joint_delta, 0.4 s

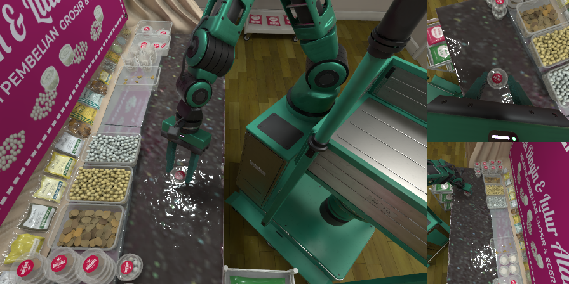R joints -33 32 57 121 18 17 145, 345 515 82, -12 39 -91, 96 29 0, 59. Camera 52 652 711, 40 -38 -83, -68 -73 1

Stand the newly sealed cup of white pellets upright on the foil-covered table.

R412548489476539472513495
